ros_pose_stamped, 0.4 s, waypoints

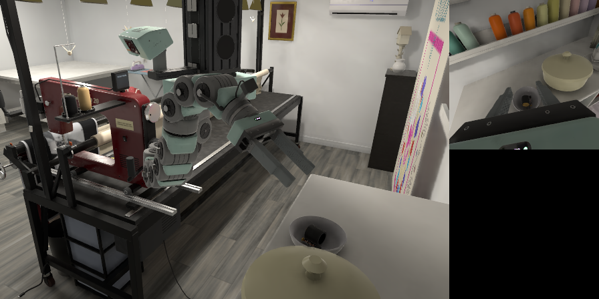R 303 635 648, -8 87 -49, 100 9 0, 60. Base. Camera 772 960 928, -61 -69 -39, -76 65 1
pose: {position: {x: 0.3034, y: 0.6348, z: 0.6476}, orientation: {x: -0.580, y: -0.638, z: -0.342, w: 0.374}}
gripper: {position: 0.0599}
base: {forward: 0.0000, left: 0.0000, turn_left: 0.000}

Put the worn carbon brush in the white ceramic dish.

finished: true
